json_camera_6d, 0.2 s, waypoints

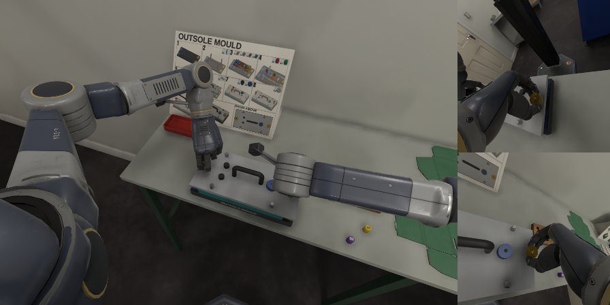R 178 97 606, 0 63 77, 69 -56 46, 21, tips 15 29 124, 24 63 125, 6 65 125, -10 42 56, -22 42 51. L -74 26 664, 1 64 77, -21 -75 63, 20, tips 16 -30 124, 24 -64 125, 6 -66 125, -10 -42 56, -22 -41 51. Base. Camera 605, 0 -64 -77
{"right": {"position": [0.178, 0.097, 0.606], "rotation": [-0.724, -0.534, 0.437, 0.690, -0.561, 0.457], "gripper": 0.021, "thumb": [0.015, 0.029, 0.124], "index": [0.024, 0.063, 0.125], "middle": [0.006, 0.065, 0.125], "ring": [-0.010, 0.042, 0.056], "little": [-0.022, 0.042, 0.051]}, "left": {"position": [-0.074, 0.026, 0.664], "rotation": [-0.979, 0.162, -0.127, -0.206, -0.751, 0.627], "gripper": 0.020, "thumb": [0.016, -0.030, 0.124], "index": [0.024, -0.064, 0.125], "middle": [0.006, -0.066, 0.125], "ring": [-0.010, -0.042, 0.056], "little": [-0.022, -0.041, 0.051]}, "base": [0.000, 0.000, 0.000]}

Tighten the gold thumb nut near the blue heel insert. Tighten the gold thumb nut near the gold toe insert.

{"right": {"position": [0.179, 0.097, 0.605], "rotation": [-0.726, -0.529, 0.439, 0.688, -0.562, 0.459], "gripper": 0.006, "thumb": [0.017, 0.045, 0.119], "index": [0.022, 0.055, 0.123], "middle": [0.006, 0.058, 0.123], "ring": [-0.010, 0.043, 0.056], "little": [-0.021, 0.041, 0.051]}, "left": {"position": [-0.074, 0.026, 0.664], "rotation": [-0.978, 0.163, -0.131, -0.209, -0.751, 0.627], "gripper": 0.005, "thumb": [0.016, -0.052, 0.116], "index": [0.022, -0.055, 0.122], "middle": [0.006, -0.055, 0.120], "ring": [-0.011, -0.042, 0.056], "little": [-0.021, -0.041, 0.051]}, "base": [0.000, 0.000, 0.000]}
